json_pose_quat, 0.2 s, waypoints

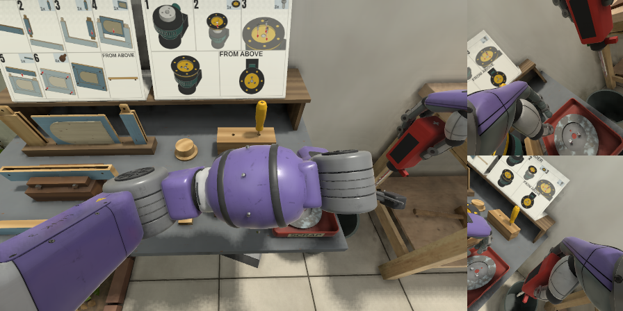R 415 -348 267, 0 0 -100, 98 21 0, 35, tips 15 21 124, 22 71 125, 4 72 125, -12 63 121. L 398 -171 151, 7 -1 -100, -98 17 -7, 11, tips 15 -34 125, 24 -60 126, 6 -60 126, -10 -40 66. Base. Head 0 50. Camera 140 0 562, 64 0 -77, 0 -100 0
{"right": {"position": [0.415, -0.348, 0.267], "rotation": [0.001, 0.629, 0.778, -0.002], "gripper": 0.035, "thumb": [0.015, 0.021, 0.124], "index": [0.022, 0.071, 0.125], "middle": [0.004, 0.072, 0.125], "ring": [-0.012, 0.063, 0.121]}, "left": {"position": [0.398, -0.171, 0.151], "rotation": [0.023, -0.645, 0.764, -0.025], "gripper": 0.011, "thumb": [0.015, -0.034, 0.125], "index": [0.024, -0.060, 0.126], "middle": [0.006, -0.060, 0.126], "ring": [-0.010, -0.040, 0.066]}, "base": [0.000, 0.000, 0.000], "head": [0.001, 0.880]}

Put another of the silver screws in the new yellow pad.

{"right": {"position": [0.415, -0.348, 0.269], "rotation": [0.001, 0.632, 0.775, -0.002], "gripper": 0.021, "thumb": [0.020, 0.063, 0.107], "index": [0.020, 0.045, 0.116], "middle": [0.005, 0.056, 0.119]}, "left": {"position": [0.397, -0.172, 0.100], "rotation": [0.021, -0.620, 0.784, -0.027]}}
